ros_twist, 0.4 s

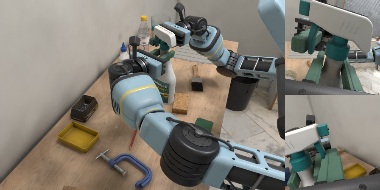R 600 -74 1212, 48 88 0, 88 -48 0, 0. L 550 -59 1188, -36 -93 -1, -93 36 0, 30. Camera 354 660 1594, 28 -73 -62, -93 -37 0

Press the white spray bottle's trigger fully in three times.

right_twist: {linear: {x: -0.036, y: 0.019, z: 0.001}, angular: {x: 0.00, y: 0.00, z: 0.00}}
right_gripper: {position: 0.000}
left_twist: {linear: {x: 0.001, y: -0.001, z: -0.001}, angular: {x: 0.00, y: 0.00, z: 0.00}}
left_gripper: {position: 0.001}
